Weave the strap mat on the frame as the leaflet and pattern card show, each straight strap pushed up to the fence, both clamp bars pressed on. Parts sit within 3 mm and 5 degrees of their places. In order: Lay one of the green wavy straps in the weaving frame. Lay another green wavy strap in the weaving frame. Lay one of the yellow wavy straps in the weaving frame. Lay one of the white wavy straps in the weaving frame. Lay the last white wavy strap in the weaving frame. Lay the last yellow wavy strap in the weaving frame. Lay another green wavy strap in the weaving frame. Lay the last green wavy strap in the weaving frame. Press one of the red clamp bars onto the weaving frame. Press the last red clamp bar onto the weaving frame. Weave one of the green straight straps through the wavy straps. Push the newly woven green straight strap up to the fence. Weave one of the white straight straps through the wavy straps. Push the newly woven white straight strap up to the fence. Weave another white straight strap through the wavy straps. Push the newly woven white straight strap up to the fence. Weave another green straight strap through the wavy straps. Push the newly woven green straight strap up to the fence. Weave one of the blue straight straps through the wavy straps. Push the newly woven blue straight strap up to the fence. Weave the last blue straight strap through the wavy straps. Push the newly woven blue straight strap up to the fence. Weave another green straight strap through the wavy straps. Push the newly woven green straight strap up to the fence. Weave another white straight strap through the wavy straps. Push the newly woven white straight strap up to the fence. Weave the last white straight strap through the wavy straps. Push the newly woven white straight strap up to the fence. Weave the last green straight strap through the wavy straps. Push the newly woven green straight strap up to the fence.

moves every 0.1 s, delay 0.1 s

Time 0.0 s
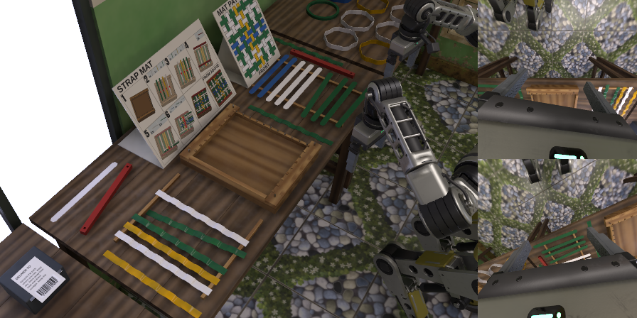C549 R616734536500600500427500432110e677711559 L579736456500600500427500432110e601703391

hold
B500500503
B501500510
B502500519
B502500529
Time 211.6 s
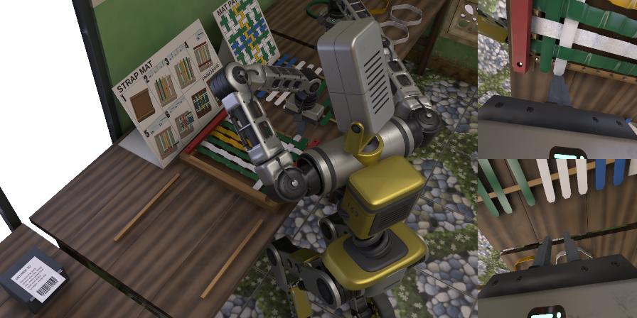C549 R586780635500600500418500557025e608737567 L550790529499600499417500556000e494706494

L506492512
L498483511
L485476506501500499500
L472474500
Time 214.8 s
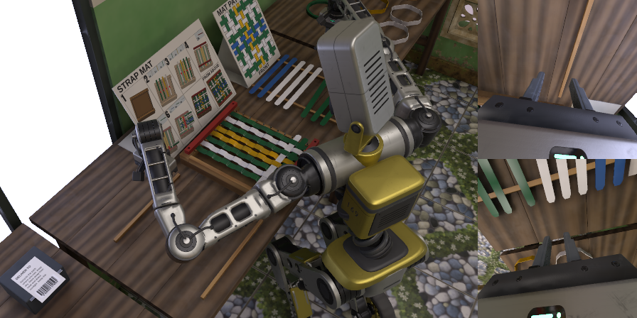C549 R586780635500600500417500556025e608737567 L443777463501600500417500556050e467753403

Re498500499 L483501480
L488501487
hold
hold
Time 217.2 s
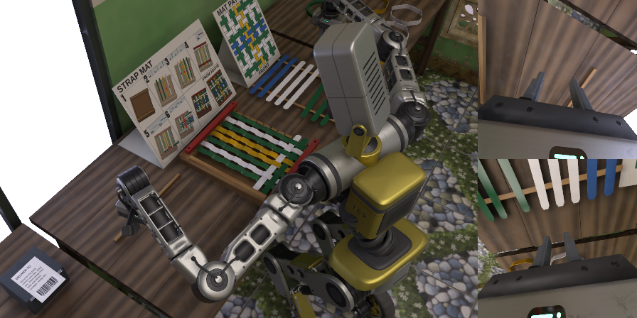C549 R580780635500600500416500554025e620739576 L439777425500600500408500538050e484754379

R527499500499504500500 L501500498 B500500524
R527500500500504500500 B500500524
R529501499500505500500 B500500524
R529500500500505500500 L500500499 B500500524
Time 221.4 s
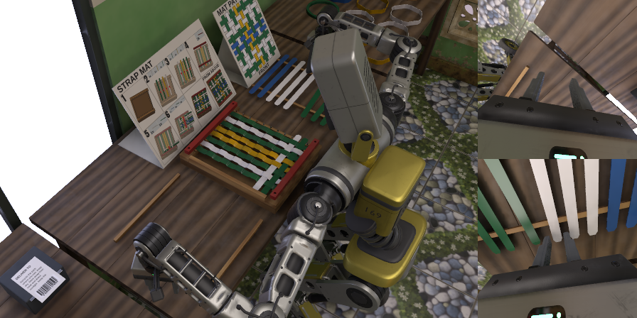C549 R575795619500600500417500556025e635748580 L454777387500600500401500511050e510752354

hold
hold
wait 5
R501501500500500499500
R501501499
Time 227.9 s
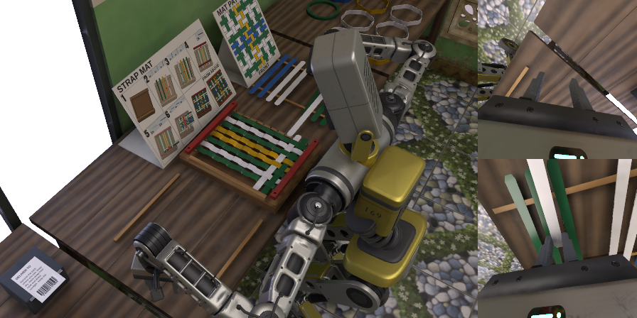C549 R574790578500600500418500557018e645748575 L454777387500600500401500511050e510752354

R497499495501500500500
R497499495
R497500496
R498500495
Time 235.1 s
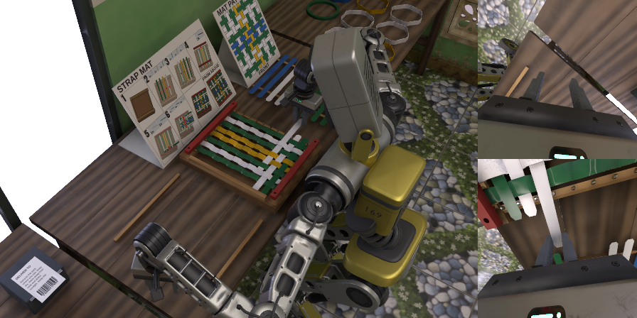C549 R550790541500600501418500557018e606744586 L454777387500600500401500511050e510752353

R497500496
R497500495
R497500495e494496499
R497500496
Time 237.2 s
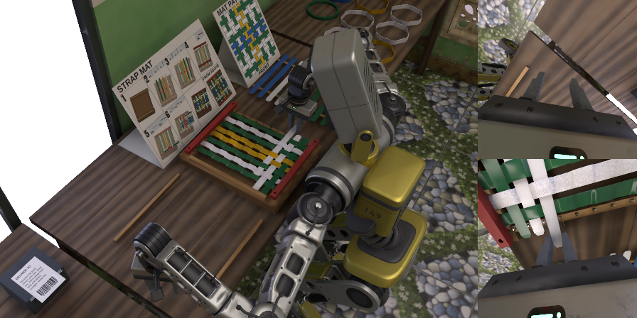C549 R545790534500600501418500557018e595742585 L454777387500600500401500511050e510753354

R500500500500500500506
hold
hold
R501500502
R505501507
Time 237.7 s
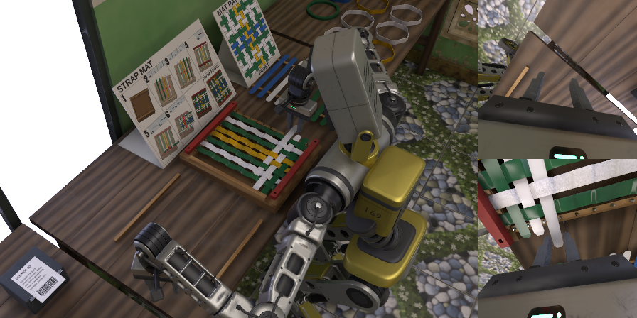C549 R545790534500600501418500557024e595742585 L454777387500600500401500511050e510753354

R509502513
R511502515
R510501514
R506501508
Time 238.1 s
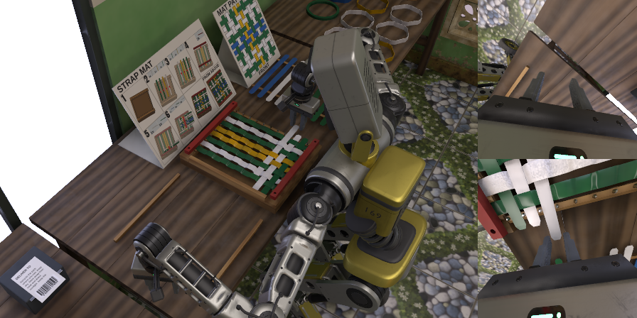C549 R548791538500600501418500557024e602743586 L454777387500600500401500511050e510753354

hold
hold
R499500500500500500476
hold
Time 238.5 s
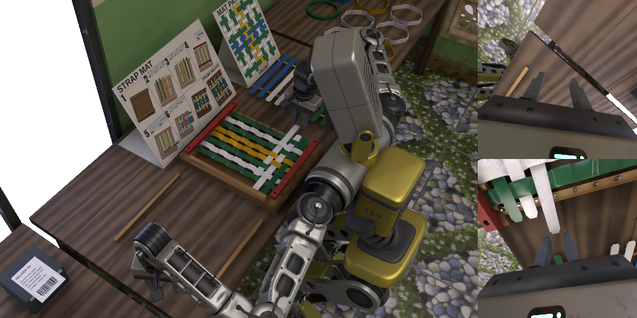C549 R550791541500600501418500557024e605744586 L454777387500600500401500511050e510753354

hold
hold
hold
R499500499
R498500498
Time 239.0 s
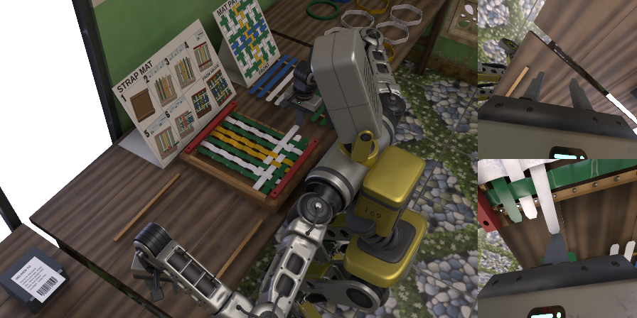C549 R549791541500600500418500557000e605744586 L454777387500600500401500511050e510753354

R497500496
R496500496
R496500496
R497500496
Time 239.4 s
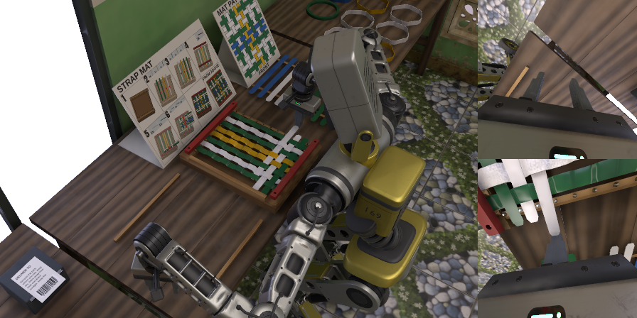C549 R549791540500600501418500557000e603744586 L454777387500600500401500511050e510753354

R497500495
R496499495
R496499495
R497500495
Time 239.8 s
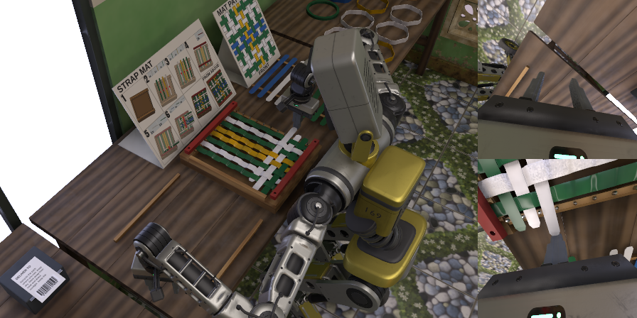C549 R547791538500600501418500557000e600743586 L454777387500600500401500511050e510753354

R497500495
R497500495
R496500495
R496500495
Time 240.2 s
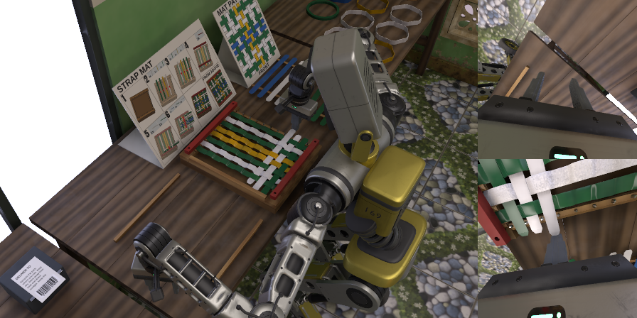C549 R545791535500600501418500557000e597743585 L454777387500600500401500511050e510753354

R497500496
R499499497
R499499498
hold
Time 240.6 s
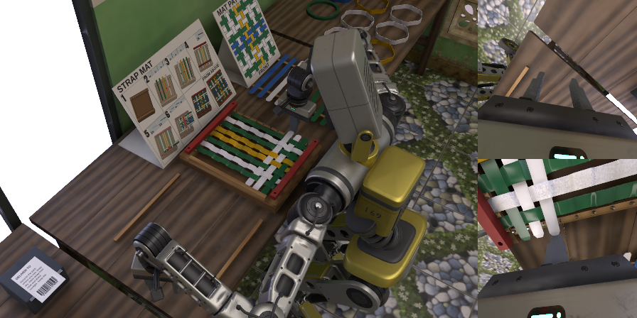C549 R544791534500600500418500557000e594743585 L454777387500600500401500511050e510753354

R499500499
hold
R500500499
R500500498
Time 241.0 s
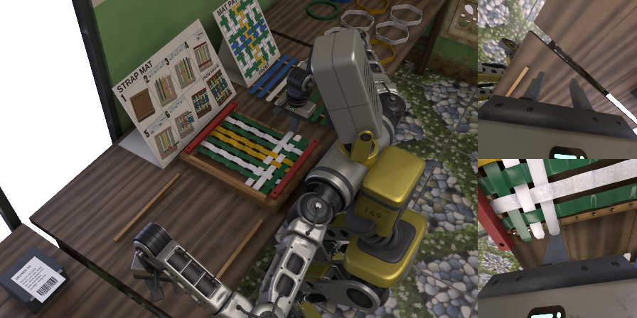C549 R544791533500600501418500557000e593743585 L454777387500600500401500511050e510753354

R499501498
R500500500
hold
hold
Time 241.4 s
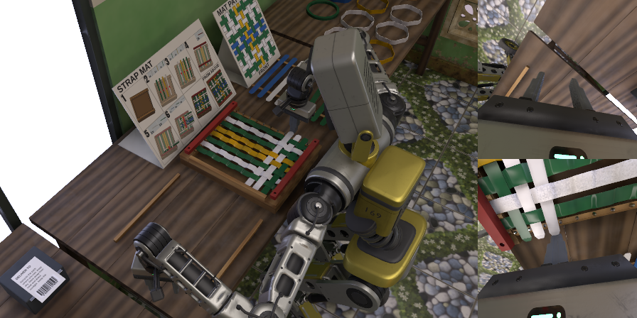C549 R544791533500600501418500557000e593743585 L454777387500600500401500511050e510753354

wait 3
R505499507
R511497515500500500525
R517497523
R520498529
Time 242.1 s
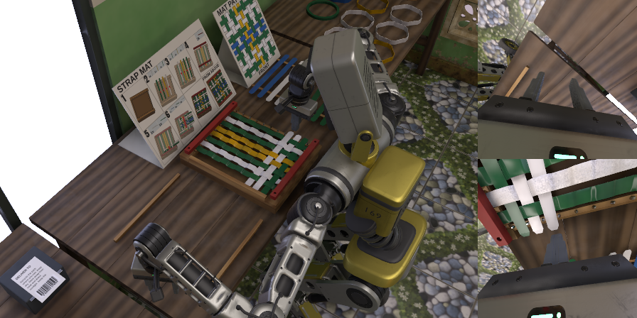C549 R546790536500600501418500557012e598743585 L454777387500600500401500511050e510753354

R527500533
R533501535
R536501536
R537501537
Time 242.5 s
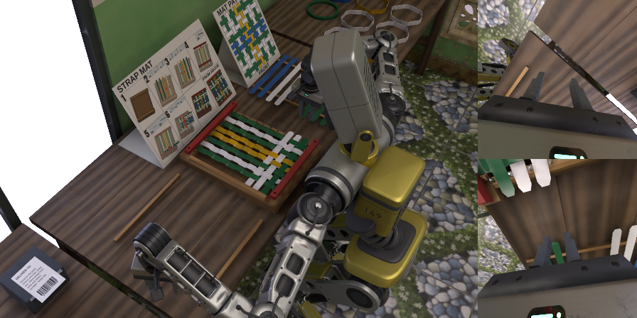C549 R558790550500600500418500557025e620746585 L454777387500600500401500511050e510753354

R537501537
R537501536
R537501536
R537501536500499500500
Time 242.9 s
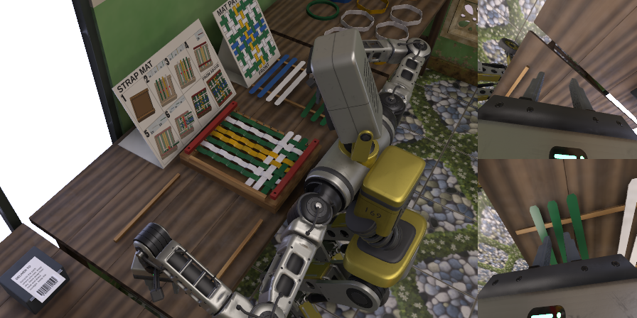C549 R572790564500600500418500557025e644748576 L454777387500600500401500511050e510753354

R536502535e531504475
R535502535e524505478
R533502536e518504483
R531502536e513501487
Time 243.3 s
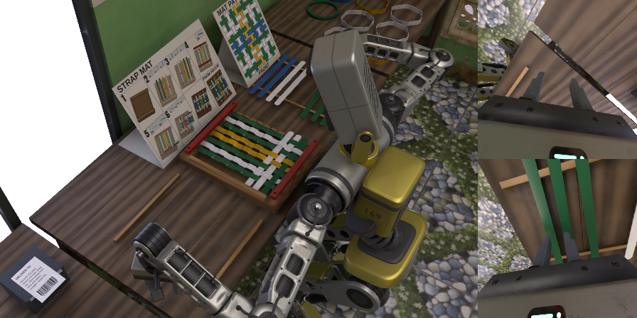C549 R587791580500600500417500556025e658750565 L454777387500600500401500511050e510753354

R529502532e509501489 Le500499501
R526503527
R519508518
R511513510
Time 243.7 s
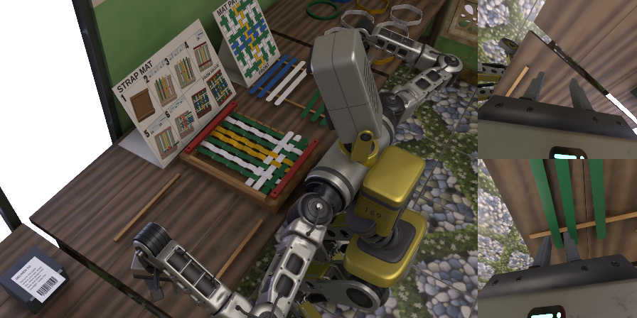C549 R602792596500600500417500556025e663750559 L454777387500600501401500511050e510753354

R504509505
R501503502
hold
hold
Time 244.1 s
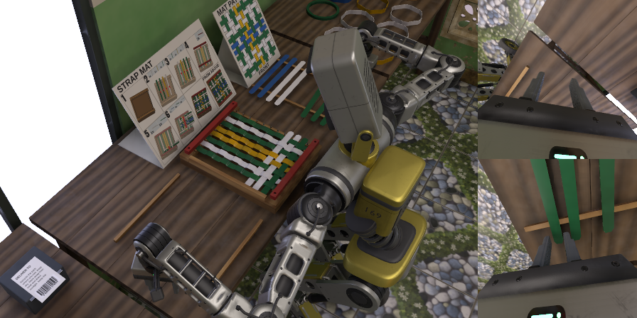C549 R605796599500600500417500556025e664750558 L454777387500600500401500511050e510753354

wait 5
R499501499499500500500
R499503499
R500504499
R500505500
R500505500
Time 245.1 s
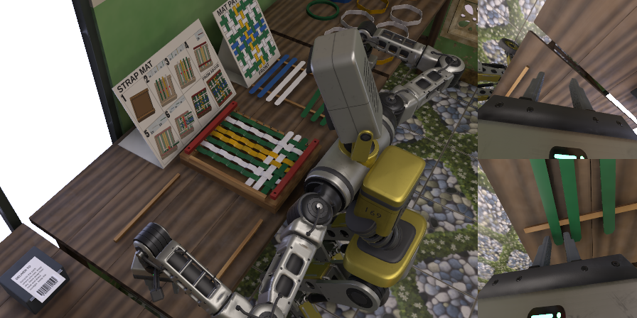C549 R605797598500600499417500556025e664750558 L454777387500600500401500511050e510753354

R500504500
R500503500
hold
hold
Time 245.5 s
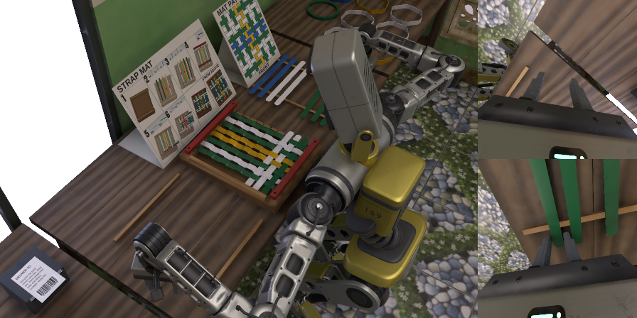C549 R605799598500600499417500556025e664750558 L454777387500600500401500511050e510753354

hold
R500500500500500500489
hold
hold
hold
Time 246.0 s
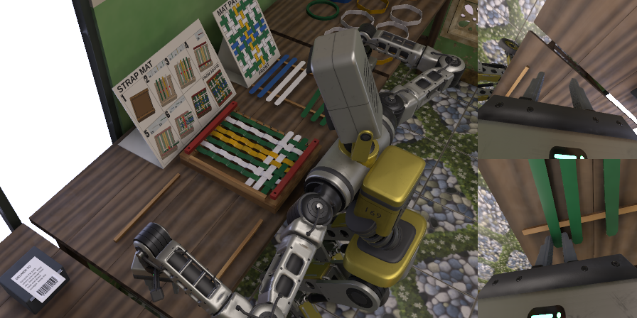C549 R605799598500600499417500556018e664750558 L454777387500600500401500511050e510753354

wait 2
R500493500
R499486500
R493483500
R486483500
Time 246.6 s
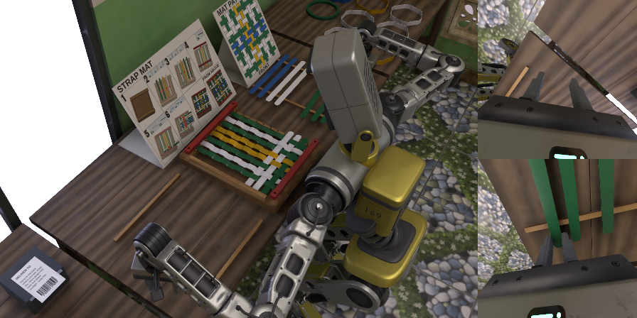C549 R604795598500600499417500556018e664750559 L454777387500600500401500511050e510753354

R475488497
R466494495
R462496495
R462496495
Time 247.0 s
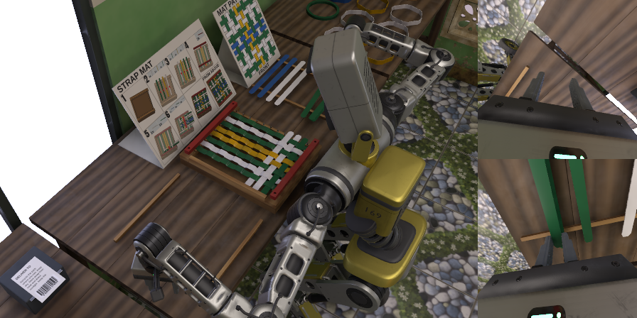C549 R594790597500600499417500556018e658749565 L454777387500600500401500511050e510753354

R463497492
R466499488
R472500483
R479501479
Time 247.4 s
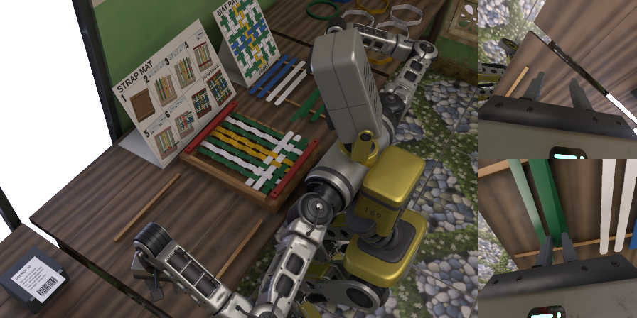C549 R577789592500600499417501556018e647748574 L454777387500600500401500511050e510753354

R486501481
R491501485
R495500492
R499500497
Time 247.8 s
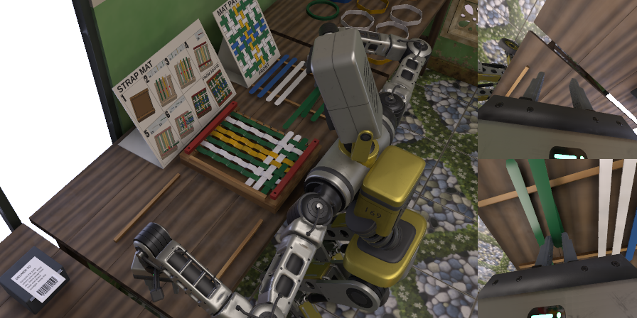C549 R571790585500600499417500556018e642748577 L454777387500600500401500511050e510753354

hold
hold
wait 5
R498500498
R496501495
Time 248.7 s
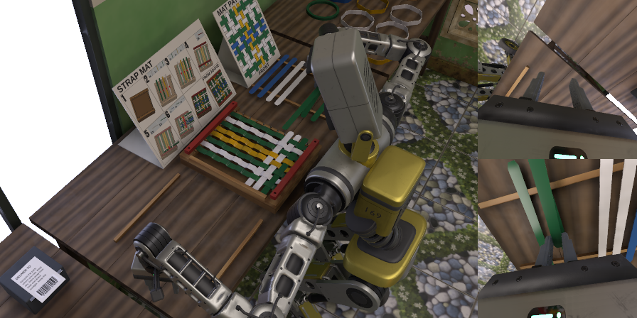C549 R571790585500600499417500556018e642748577 L454777387500600500401500511050e510753354

R495501493
R496501494
R497502496
R498502498
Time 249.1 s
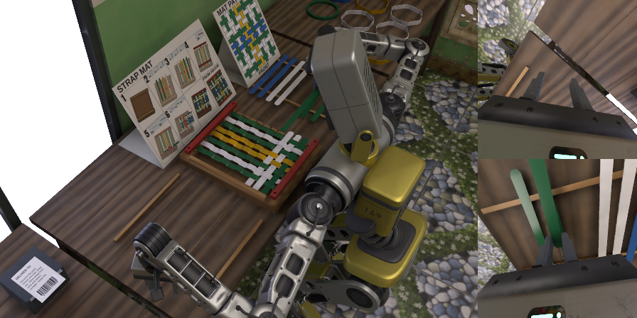C549 R570790583500600499417500556018e641748578 L454777387500600500401500511050e510753354

hold
hold
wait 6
R499500499
R497500498
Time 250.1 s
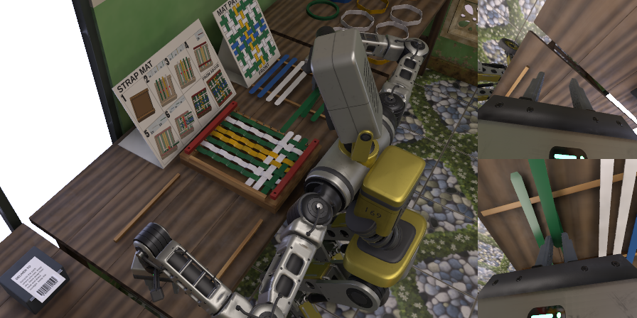C549 R569790582500600499417500556018e640748578 L454777387500600500401500511050e510753354

R496500496
R496500496
R497500496
R497500496
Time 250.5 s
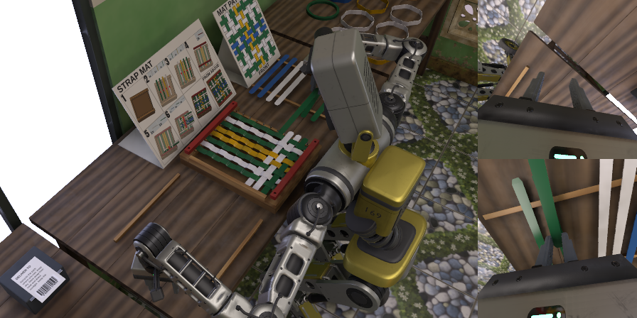C549 R568791581500600499417500556018e639748579 L454777387500600500401500511050e510753354

R497500495
R497500495
R497500496
R497500496
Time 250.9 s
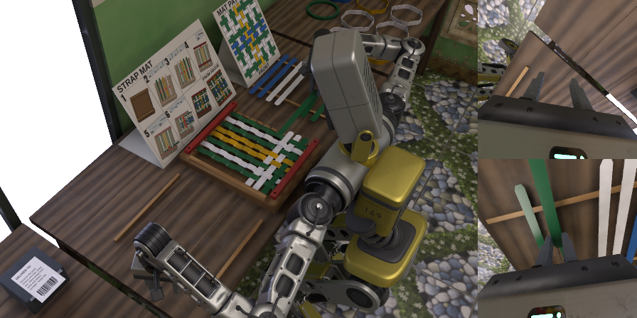C549 R566791578500600499417500556018e638748579 L454777387500600500401500511050e510753354

R497500496
R497500495
R497500495
R497500495
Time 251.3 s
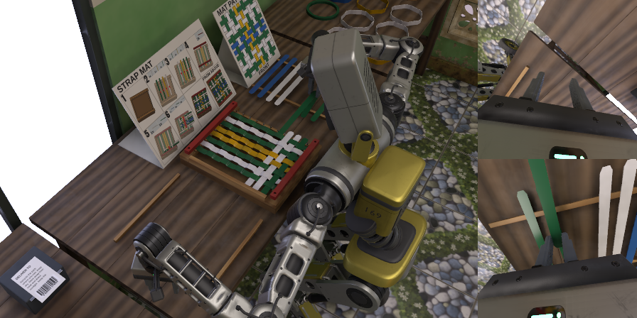C549 R565791576500600499417500556018e636748580 L454777387500600500401500511050e510753354

R497500495
R496500495
R496500495
R497500494
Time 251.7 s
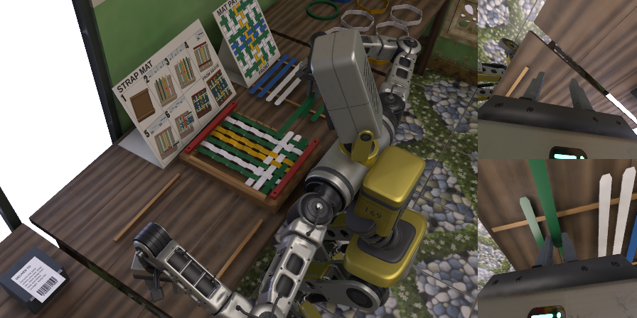C549 R564791574500600499417500556018e635748580 L454777387500600500401500511050e510753354

R497500494500499500500
R497500495
R497500495e497496501 Le499500500
R497500495
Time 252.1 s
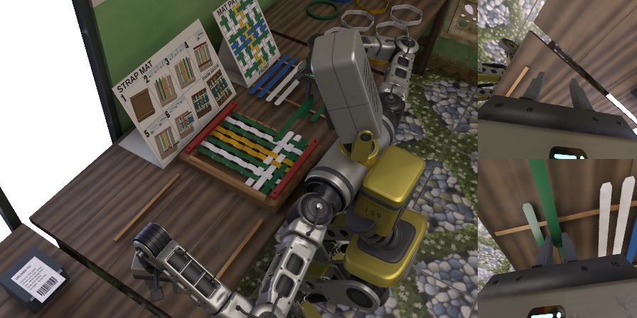C549 R562791572500600499417500556018e633748581 L454777387500600500401500511050e510753354

R496499495
R496500495
R496500495
R497500495
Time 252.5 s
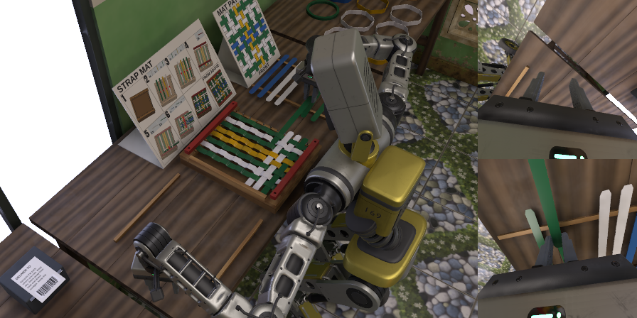C549 R561791570500600499417500556018e631747582 L454777387500600500401500511050e510753354

R497500495
R496500496
R496500496
R497500495
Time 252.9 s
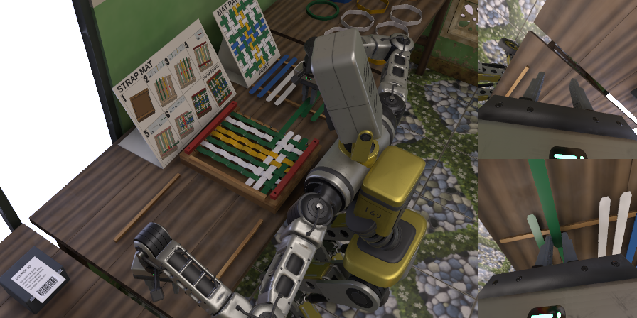C549 R559790568500600499417500556018e629747582 L454777387500600500401500511050e510753354

R498500495
R497500495
R497500495
R497500495
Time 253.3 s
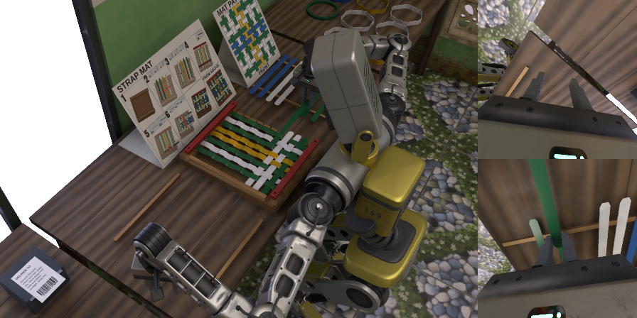C549 R558791565500600499417500556018e627747583 L454777387500600500401500511050e510753354

R497500496
R497500496
R497500495
R496500495
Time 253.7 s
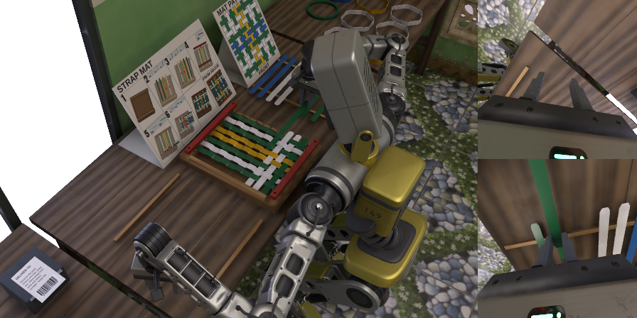C549 R557791564500600499417500556018e625747584 L454777387500600500401500511050e510753354

R496500496
R496500496
R497500495
R497500495
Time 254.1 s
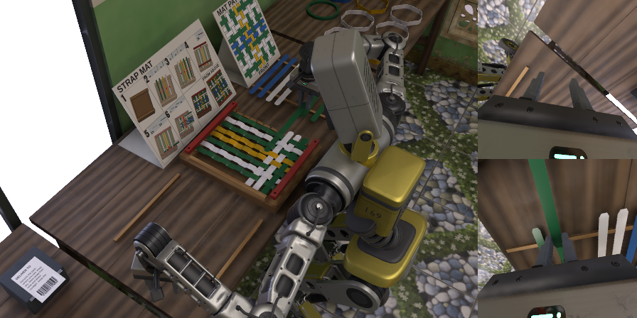C549 R555791562500600499417500556018e623746584 L454777387500600500401500511050e510753354

R497500496
R496500496
R496500495
R497500495
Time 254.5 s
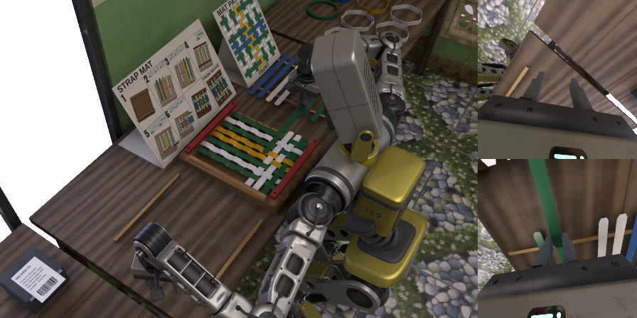C549 R554791560500600499417500556018e621746585 L454777387500600500401500511050e510753354

R497500496
R497500496
R497500495
R497500495
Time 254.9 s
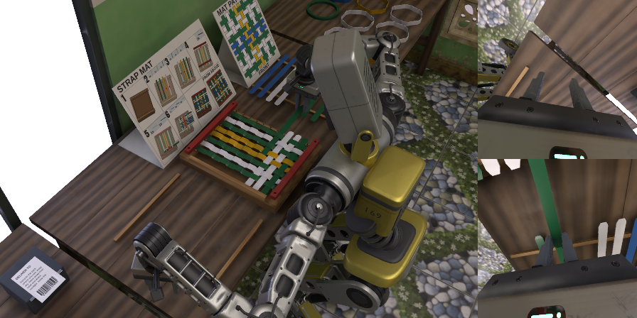C549 R552791558500600499417500556018e619746585 L454777387500600500401500511050e510753354

R496500495
R496499495
R497499495
R497500496
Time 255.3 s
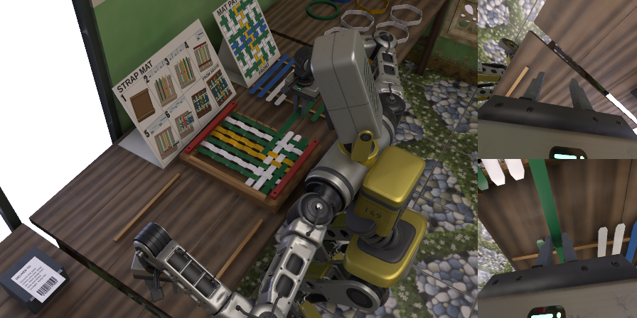C549 R551790556500600499417500556018e616746585 L454777387500600500401500511050e510753354

R497500496
R497500495
R496500495
R496500495
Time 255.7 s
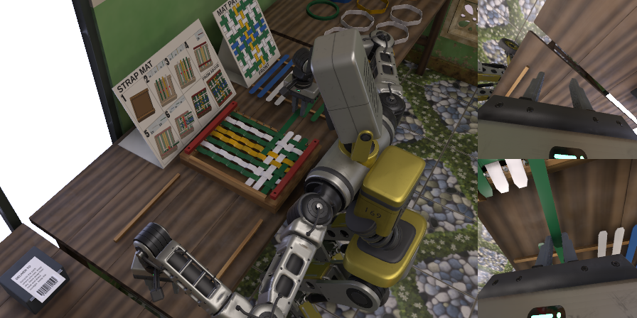C549 R549790553500600499417500556018e614746586 L454777387500600500401500511050e510753354

R497501495
R497501494
R496501495
R496500495
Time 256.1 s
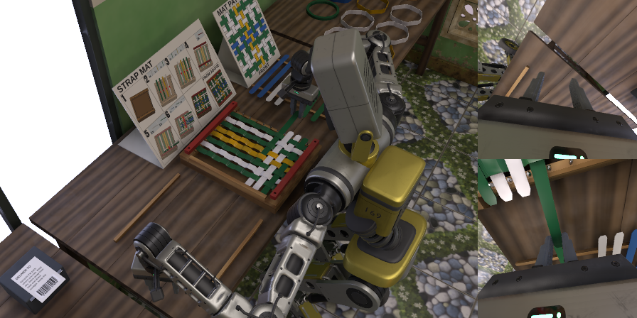C549 R548791551500600499417500556018e611746586 L454777387500600500401500511050e510753354

R497500495
R497500495
R496500495
R496500495e494496500
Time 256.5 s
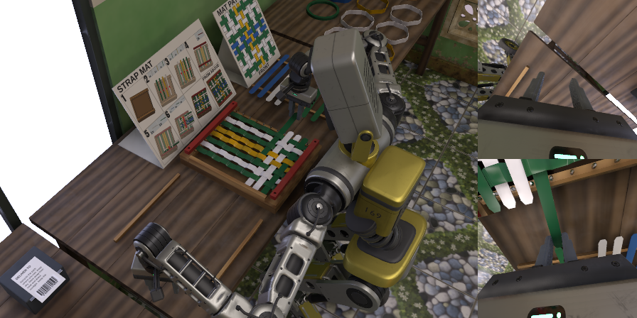C549 R547791549500600499417500556018e608746586 L454777387500600500401500511050e510753354

R497500495
R497500495
R497500494
R496500494
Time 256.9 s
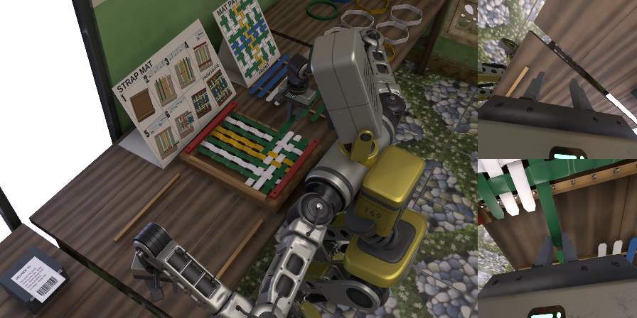C549 R545791547500600499417500556018e605745586 L454777387500600500401500511050e510753354

R496499495
R497499496
R497500495
R497500495
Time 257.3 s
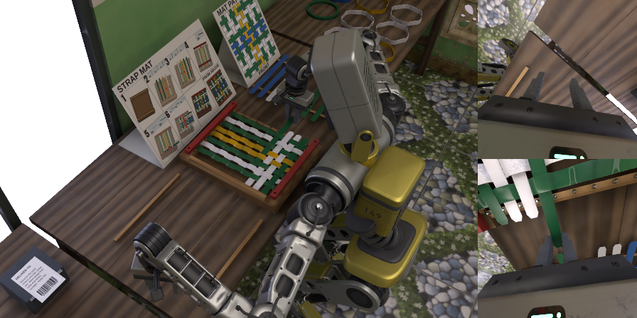C549 R544791545500600499417500556018e602744586 L454777387500600500401500511050e510753354

R497500496
R497500496
R497500495
R497500495
